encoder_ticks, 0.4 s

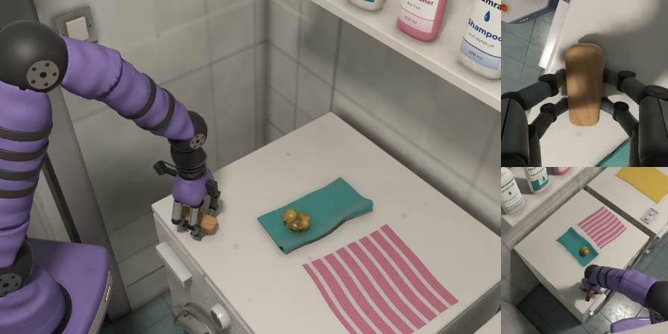R joints -43 20 3 125 -2 35 -26, 328 268 26, 0 0 -100, 29 96 0, 31, tips 19 -23 146, 18 24 146, -18 23 146, -18 -24 146. Torso joints 491. Camera 572 -463 941, -12 70 -71, 99 15 -2
1559,2271,2077,3475,2029,2449,1749,31,19,-23,146,18,24,146,-18,23,146,-18,-24,146,491

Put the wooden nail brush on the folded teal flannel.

1557,2269,2077,3474,2029,2450,1752,16,19,-9,142,18,5,140,-18,5,139,-18,-5,140,491
